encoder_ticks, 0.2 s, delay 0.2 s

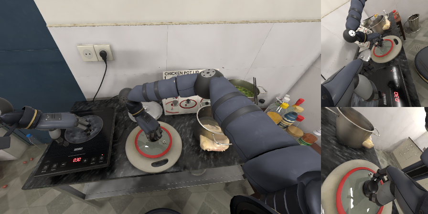R joints 92 12 -110 78 113 -105 -154, 469 -95 74, 0 -1 -100, -79 -61 1, 32, tips 14 25 124, 24 72 125, 6 72 124, -10 40 63, -21 39 56. L joints 62 60 -53 111 99 -73 -30, 471 200 173, 0 0 -100, -26 96 -1, 60, tips 15 -10 125, 21 -84 125, 4 -84 125, -12 -85 122, -27 -87 109. Torso joints 610. Base. Head -18 43. Camera 129 -25 576, 69 -23 -68, -31 -95 0
3097,2185,796,2930,3332,853,298,32,14,25,124,24,72,125,6,72,124,-10,40,63,-21,39,56,2751,2734,1445,3313,3178,1217,1710,60,15,-10,125,21,-84,125,4,-84,125,-12,-85,122,-27,-87,109,610,0,0,2048,1843,2538

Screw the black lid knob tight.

3067,2300,841,2917,3490,1008,693,17,17,44,119,22,59,122,5,61,121,-10,40,59,-21,39,53,2750,2734,1444,3313,3177,1218,1710,60,15,-9,125,21,-84,125,4,-84,125,-12,-85,122,-27,-87,109,610,0,0,2048,1843,2538
